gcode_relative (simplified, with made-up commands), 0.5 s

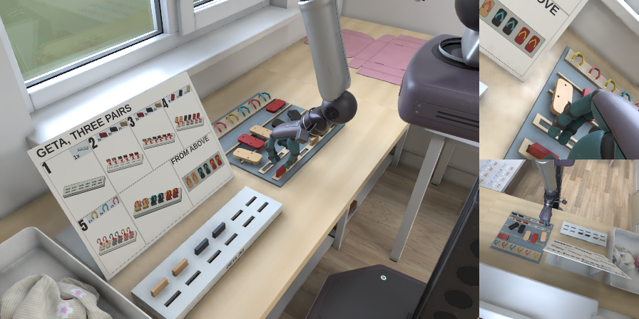R 398 75 54, 5 0 -100, 99 -10 5, 19, tips 15 29 124, 24 64 126, 6 64 126, -10 40 66, -21 39 60. Base. Camera 58 839 703, 41 -67 -61, -85 -52 0

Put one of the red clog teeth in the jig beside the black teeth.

G91 G1 X-0.7 Y-1.2 Z-14.4 A0.0 B0.1 C0.0 S19.5
